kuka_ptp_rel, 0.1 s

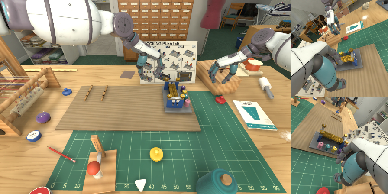R joints 112 55 -95 66 126 -69 -67, 817 -419 163, 0 0 -100, 34 94 0, 30, tips 21 32 153, 34 83 155, 9 83 154. L joints 132 32 -113 93 119 -42 -20, 748 -20 241, 0 0 -100, -34 94 0, 49, tips 21 -23 153, 33 -93 155, 9 -93 154. Torso joints 491. Base. Head 0 41. Camera 193 0 584, 75 0 -66, 0 -100 0

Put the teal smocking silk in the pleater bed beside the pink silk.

R: GRIP(31.0)
L: PTP_REL {A1 -0.04, A2 0.00, A3 0.01, A4 -0.03, A5 0.02, A6 -0.01, A7 -0.05}
L: GRIP(49.7)
